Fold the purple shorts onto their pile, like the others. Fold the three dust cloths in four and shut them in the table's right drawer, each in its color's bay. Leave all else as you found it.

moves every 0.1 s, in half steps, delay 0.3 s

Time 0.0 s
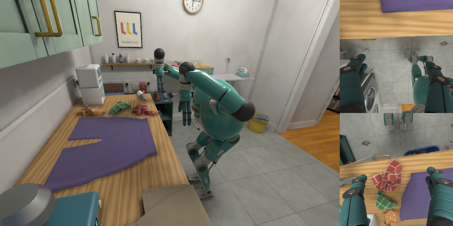C527 R482585523500600500517500401126t500425646i512574647m488574647e484561590 L519592427500600500483500599126t500575645i512426647m488426647e577568394

hold
B500501499
B500503498
B500506496
B499509494
B499512492
B499515490
B499518488
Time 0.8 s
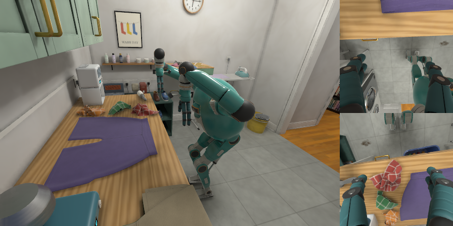C527 R482585523500600500516500401126t500425646i512574647m488574647e484561589 L518592426500600500484500599126t500575645i512426647m488426647e576568393

B499520486
B499523484
B499525483
B499527481
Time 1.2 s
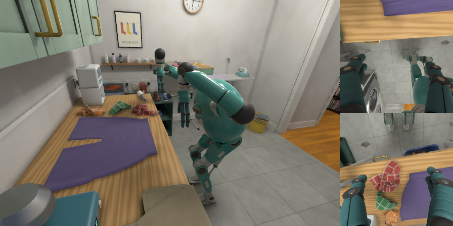C527 R483585520500600500513500401126t500425646i512574647m488574647e489561585 L516592421500600500487500599126t500575645i512426647m488426647e572568385

B499529480
B498532478
B498533477
B498534477
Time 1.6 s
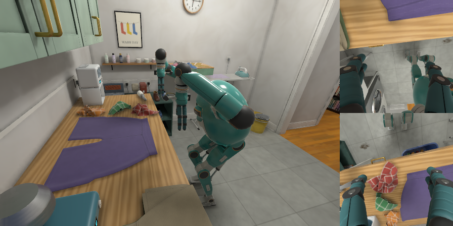C527 R485585515500600500508500400126t500425646i512574647m488574647e493561581 L513592415500600500492500600126t500575645i512426647m488426647e568568377

B499536476
B499537475
B499538474
B498538473
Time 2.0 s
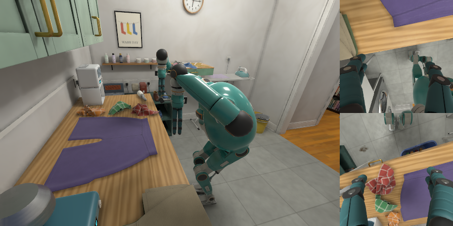C527 R487585507500600500500500400126t500425646i512574647m488574647e501561571 L507592406500600500500500600126t500575645i512426647m488426647e558568362

B498539473
B498539474
B499539473
B499539473
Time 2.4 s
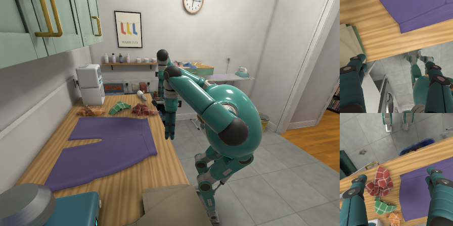C527 R488585500500600500493500400126t500425646i512574647m488574647e506561564 L501592397500600500507500600126t500575645i512426647m488426647e550568352

B498538474
B498537475
B498536475
B499535476
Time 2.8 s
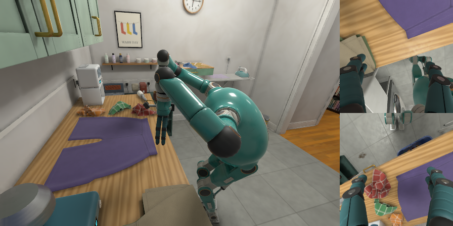C527 R489585491500600500484500401126t500425646i512574647m488574647e514561552 L493592387500600500516500599126t500575645i512426647m488426647e535568336

B499534477
B499532478
B498530479
B498528481
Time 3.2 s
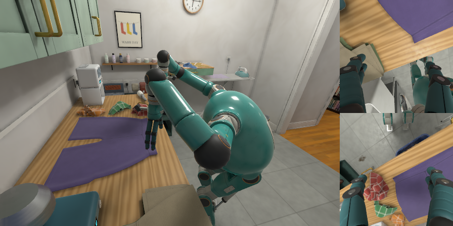C527 R490585484500600500477500403126t500425646i512574647m488574647e517561544 L486592380500600500523500597126t500575645i512426647m488426647e527568327

B499526482
B499523484
B499521486
B499519487
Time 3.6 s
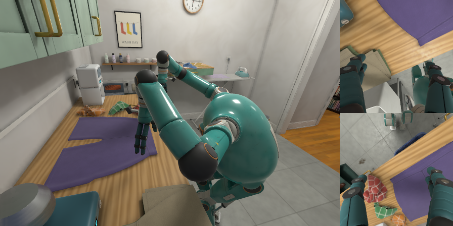C527 R490585477500600500471500404126t500425646i512574647m488574647e521561536 L479592374500600500529500596126t500575645i512426647m488426647e516568319

B499516489
B499513491
B499510493
B500507495
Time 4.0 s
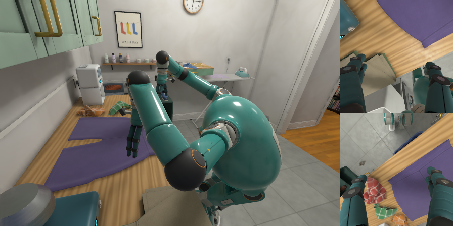C527 R489585473500600500467500406126t500425646i512574647m488574647e523561530 L474592370500600500533500594126t500575645i512426647m488426647e509568313

B500504497
hold
hold
B500501499
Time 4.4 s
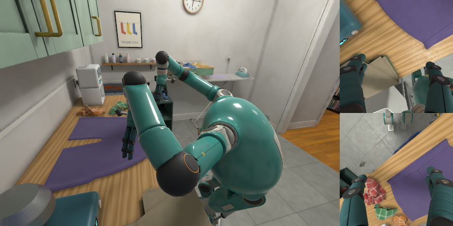C527 R489585470500600500465500406126t500425646i512574647m488574647e524561527 L472592368500600500535500594126t500575645i512426647m488426647e505568310

B500503498
B500504498
B500505497
B499506496
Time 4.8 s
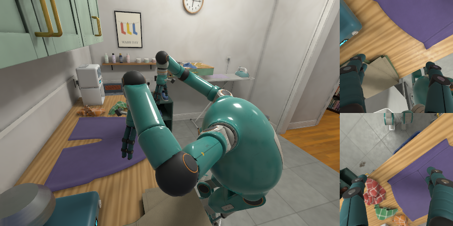C527 R489585470500600500464500407126t500425646i512574647m488574647e525561526 L471592368500600500536500593126t500575645i512426647m488426647e504568310

B499507495
B500507495
B500508495
B499509494
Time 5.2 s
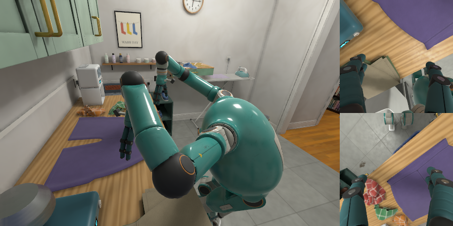C527 R489585469500600500464500407126t500425646i512574647m488574647e525561525 L470592367500600500536500593126t500575645i512426647m488426647e503568309

B499509494
B500509493
B500510493
B499511493
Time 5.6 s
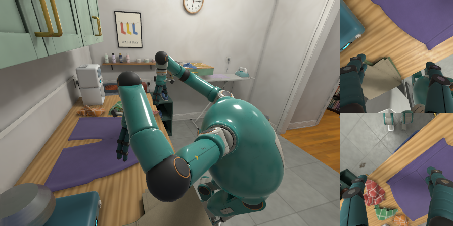C527 R488585468500600500462500408126t500425646i512574647m488574647e526561523 L468592366500600500538500593126t500575645i512426647m488426647e500568307

B499511493
B499510493
B499510493
B500510493
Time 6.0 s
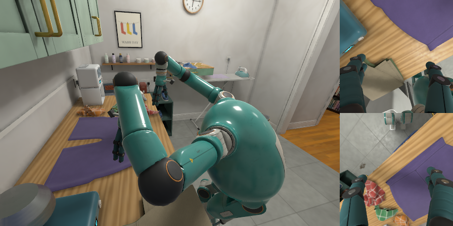C527 R488585465500600500460500408126t500425646i512574647m488574647e526561520 L465592364500600500540500592126t500575645i512426647m488426647e496568305

B500510493
B499510493
B499510493
B500509494
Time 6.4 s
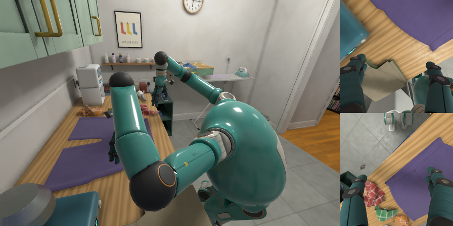C527 R488585463500600500458500409126t500425646i512574647m488574647e527561517 L463592363500600500542500591126t500575645i512426647m488426647e492568302

B500508495
B500507495
B499507495
B499506496
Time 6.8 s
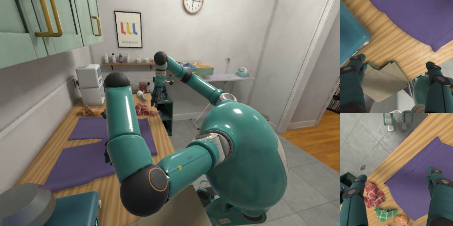C527 R487585461500600500456500410126t500425646i512574647m488574647e528561514 L461592361500600500544500590126t500575645i512426647m488426647e488568300

B500505496
B500504497
B500503498
B500503499
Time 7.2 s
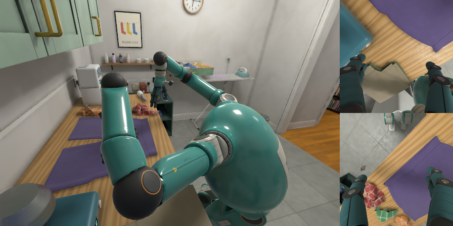C527 R487585459500600500455500411126t500425646i512574647m488574647e528561512 L459592360500600500545500589126t500575645i512426647m488426647e486568299

hold
hold
B500500499
hold
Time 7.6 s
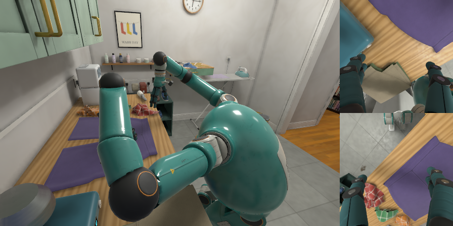C527 R487585459500600500454500411126t500425646i512574647m488574647e528561511 L458592359500600500546500589126t500575645i512426647m488426647e484568298

B500501499
B500502499
B499503498
B499503498
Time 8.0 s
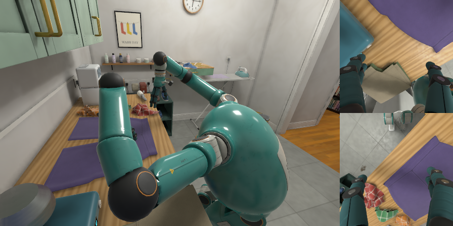C527 R487585459500600500454500411126t500425646i512574647m488574647e528561511 L458592360500600500546500589126t500575645i512426647m488426647e484568298

B500503498
B500504498
B500504497
B500504497
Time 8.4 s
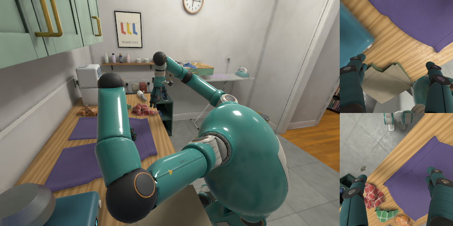C527 R487585458500600500454500411126t500425646i512574647m488574647e529561510 L457592359500600500546500589126t500575645i512426647m488426647e483568297

B500504497
B500505497
B499505497
B499505496
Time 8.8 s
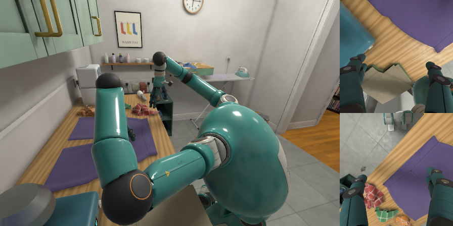C527 R486585457500600500453500412126t500425646i512574647m488574647e529561509 L456592358500600500547500588126t500575645i512426647m488426647e482568297

B500505496
B500505497
B500505497
B500505496
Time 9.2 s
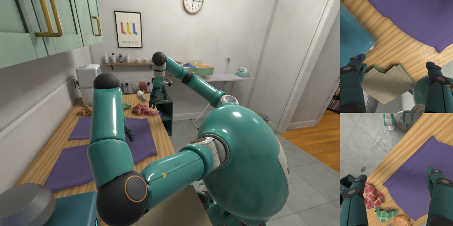C527 R486585456500600500452500412126t500425646i512574647m488574647e529561507 L455592358500600500548500588126t500575645i512426647m488426647e480568296

B500500500
hold
hold
hold
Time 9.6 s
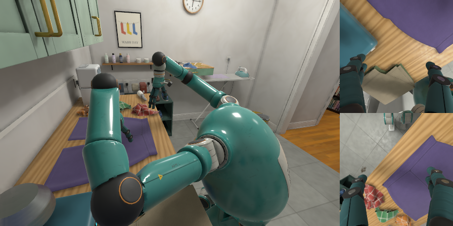C527 R486585455500600500451500413126t500425646i512574647m488574647e529561506 L453592357500600500549500587126t500575645i512426647m488426647e478568295

hold
hold
hold
hold
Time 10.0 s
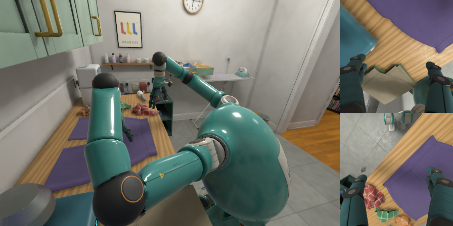C527 R486585456500600500451500413126t500425646i512574647m488574647e529561506 L454592357500600500549500587126t500575645i512426647m488426647e478568295

hold
hold
hold
hold
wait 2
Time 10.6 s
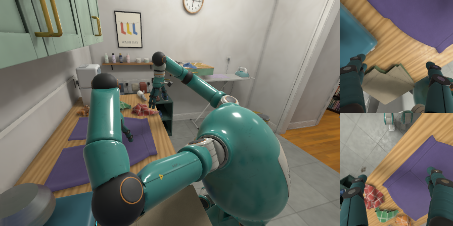C527 R486585456500600500451500413126t500425646i512574647m488574647e529561506 L454592357500600500549500587126t500575645i512426647m488426647e478568295

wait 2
B500499501
B500496502
B500495503
B501495504
Rt500502500i500498500m500498500 Lt500497500i500503500m500503500 B500500500
R498504489500496500500t500511500i500489500m500489500e501492496 L486502499500496500500t500489500i500511500m500511500
R497506475500492500500t500512500i500488500m500488500e501482492 L470502498500492500500t500488500i500512500m500512500e481510513
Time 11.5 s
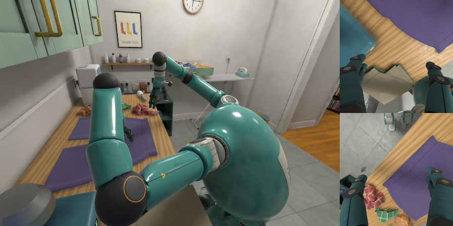C527 R486585457500600500452500412126t500425646i512574647m488574647e529561507 L455592358500600500548500588126t500575645i512426647m488426647e479568296

R498510467500490500500t500510499i500489499m500489499e499478485 L457502502500490500500t500490500i500511500m500511500e479506516
R498514467500488500500t500507499i500490499m500490499e497478481 L449504509500488500500t500493500i500511500m500511500e478502518
R496518458500484500500t500506500i500489500m500489500e494480478 L442508507500484500500t500494500i500511500m500511500e478502520
R495520452500482500500t500506500i500488500m500488500e492480476 L434510504500482502500t500494500i500511500m500511500e475504524
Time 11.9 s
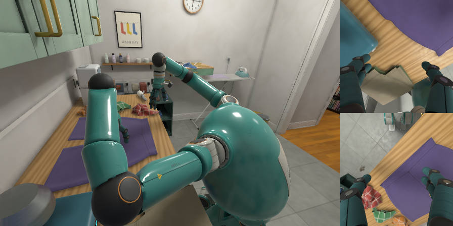C527 R486586453500600500455500411109t500436646i512562647m488562647e529559506 L450593358500600500545500590109t500564646i512438647m488438647e477569297

R496524448500480500500t500506500i500488500m500488500e493478472 L428514503500482502500t500494500i500511500m500511500e473508525
R496528448500480500500t500508500i500488500m500488500e489484471 L426518502500480500500t500493500i500511500m500511500e472512529
R496532446498478500500t500508500i500488500m500488500e479500470 L422520502500478500500t500492500i500511500m500511500
R494534446498476500500t500509500i500488500m500488500e473512470 L420524501500478502500t500491500i500512500m500512500
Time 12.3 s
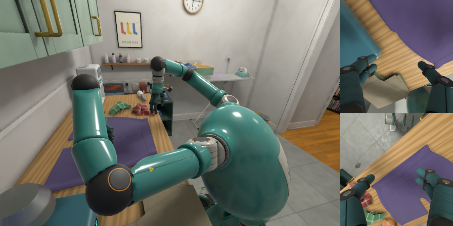C527 R485590443500600501467501406088t500444646i512549647m488549647e528554501 L437594359500600500533500594088t500556646i512451647m488451647e472570302

R493540450500476500500t500509500i500488500m500488500e471518470 L421526499500476502500t500491500i500512500m500512500e476506532
R493542450500478502500t500509500i500495500m500495500e473520470 L422528495500476502500t500491500i500505500m500505500e478506532
R492542454500478502500t500510500i500495500m500495500e475520471 L424532494500476502500t500491500i500506500m500506500
R492542458500476500500t500512500 L426536492500476502500t500489500
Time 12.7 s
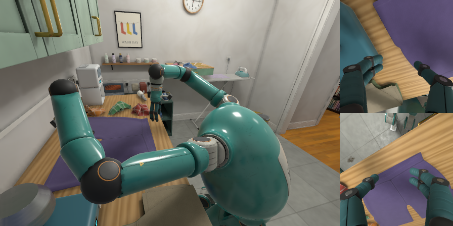C527 R484598432501600500484500401064t500454646i512534647m488534647e524554494 L419599359501600500517500599065t500546646i512464647m488464647e465573309

R491544460498476500500t500502500 L429540490500478502500t500499499i500502499m500502499
R491546464498478500500t500509498i500491498m500491498 L432546491500478502500t500490498i500509498m500509498
R492544468500480500500t500504500i500499500m500499500 L440546493500480502500t500494500i500501500m500501500
R493544472500482500500t500509498i500495499m500495499 L444546493500482502500t500491498i500505499m500505499
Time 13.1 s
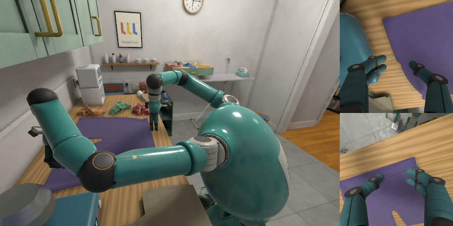C527 R482607422500600501502501400045t500466646i512529647m488529647e518558487 L403606358501600500499500600047t500535646i512471647m488471647e460575316

R494542477500484500500t500501501i500504501m500504501 L451544493500482502500t500499501i500497501m500497501
R494538480500486502500 L459540492500484502500
R493532482500488502500 L465534493500488502500t500502501
R495526485500490500500 L472528495500490502500
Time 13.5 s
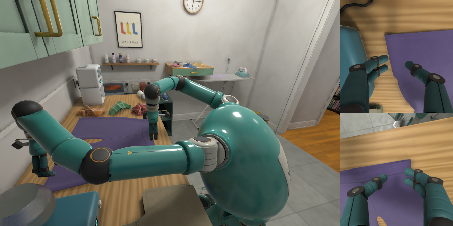C527 R480617415501600500516500401034t500473644i512524646m488524646e513564482 L390616356501600500484500599035t500527645i512475646m488475646e455579325

R498516491500492500500e497504493 L484518497500494502500
R498506498
hold
hold
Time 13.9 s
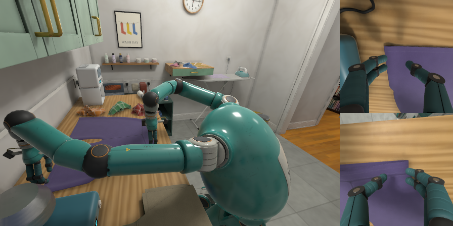C527 R479624411500600501525500403040t500471646i512528647m488528647e511569479 L383624355500600500475500597040t500529646i512473647m488473647e452581332

R500510500 L498510500
R500520500 L498522500
R502528498498502500500 L500532500
R502530498 L500534500
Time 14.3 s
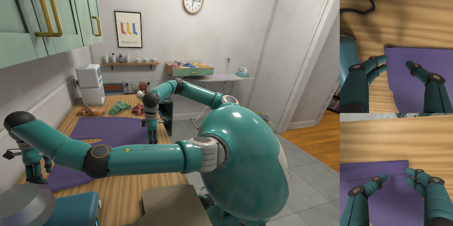C527 R479625411500600501526501403040t500471646i512528647m488528647e511569479 L382625355500600500475500597040t500529646i512472647m488472647e452582332

R502528500 L500532500
R500522500 L500526500
R500512498 L500514500
hold
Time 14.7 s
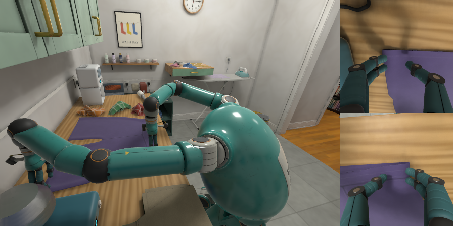C527 R479630411500600500525500403040t500471646i512528647m488528647e510572479 L382631355500600500475500597040t500529646i512472647m488472647e452585331

hold
hold
R500502500 L500502500
R500504500 L500504500
R500506500 L500506500
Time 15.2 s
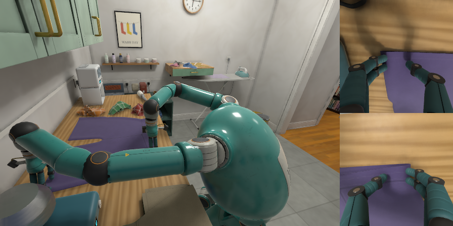C527 R479633411500600500525500403040t500471646i512528647m488528647e510574479 L382634355500600500475500597040t500529646i512472647m488472647e452586330

R500506500 L500506500
R500506500 L500506500
R500506500 L500506500
R500508500 L500508500
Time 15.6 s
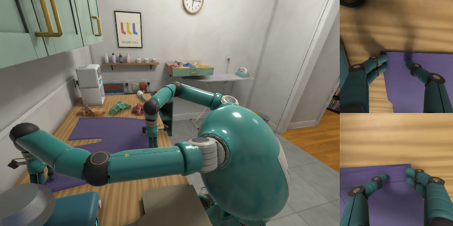C527 R479634411500600500525500403040t500471646i512528647m488528647e510574479 L382635354500600500475500597040t500529646i512472647m488472647e452587330

R500508500 L500508500
R500506500
R500508500 Li500499500m500499500
hold
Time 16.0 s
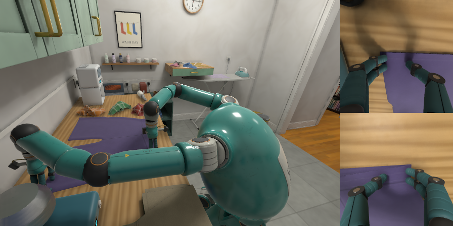C527 R479635411500600500525500403040t500471646i512528647m488528647e509575479 L383635354499600500475500597040t500529646i512473647m488473647e452587329

Rt500499500
hold
Lm500499500
Li500499500
Rt500505500i500495500m500495500 Lt500495500i500504500m500504500
R500506502 L500508500
Ri500495500m500495500 Lt500495500m500504500
Rt500505500i500495500m500495500 Lt500495500i500504500m500504500
Rt500505500i500495500m500495500 Lt500495500i500504500m500504500
Rt500505500i500495500m500495500 Lt500495500i500504500m500504500
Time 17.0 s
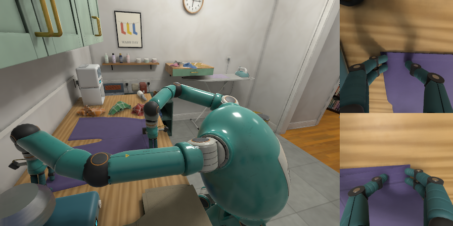C527 R479635411500600500525500403035t500473645i512525646m488525647e509575479 L383635355499600500475500597035t500527646i512474646m488474646e452587329

Rt500505500i500495500m500495500 Lt500495500i500504501m500504501
R500506498t500505500i500495500m500495500 Lt500494500i500504501m500504501
Rt500506500i500495500m500495500 Lt500494500i500504500m500505500
Rt500506500i500495500m500495500 Lt500494500i500505500m500506500
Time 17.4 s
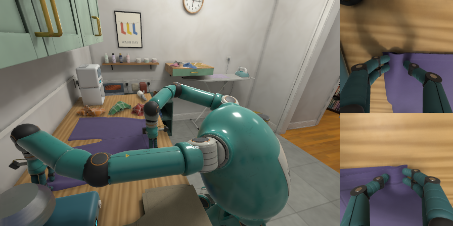C527 R479635411499600500525500403027t500476646i512520646m488520647e509575480 L383635355499600500475499597028t500523646i512478646m488478646e452587329

R500506500t500506500i500495500m500494500 L498508500t500494500i500505500m500506500
Rt500501500i500495500m500494500 Lt500493499i500505500m500505500
Ri500495500m500494500 Lt500493499i500505500m500506500
Ri500495500m500494499 Lt500493499i500505500m500506500
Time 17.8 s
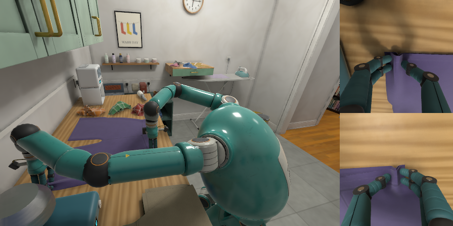C527 R479635411499600500525500403018t500480646i512515647m488516647e509575479 L383635355499600500475500597018t500518646i512483646m488483647e452587329

Ri500495500m500493500 Lt500499499i500505500m500506499
R500506500i500495500 Li500505500m500507499
Ri500495500m500494500 L498508500i500506499
Ri500494500m500493499 Li500506500m500506500
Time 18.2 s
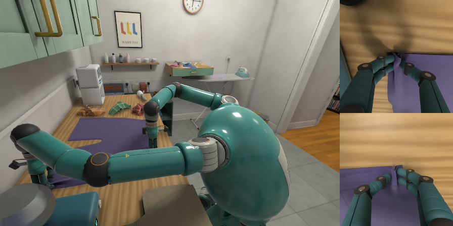C527 R479635411499600500525500403012t500481646i512509647m488510647e509575479 L383635355500600500475500597009t500514646i512488647m488488647e452587329

Rt500503499i500499499m500497499 Lt500498500i500506500m500501500
Rt500507498i500497498m500495498
Rt500511497i500495497m500494497 Lt500498499i500507499
Rm500493497 Lt500494498i500504498m500505498
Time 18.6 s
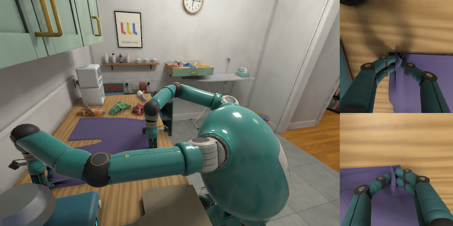C527 R479635411499600500525500403007t500480646i512503647m488504647e509575479 L383635354500600500475500597007t500517646i512493647m488492647e452587329

Lt500491496i500506497m500508497
Rt500509497 Lt500490496i500506496m500509497
Li500506497
L498506500
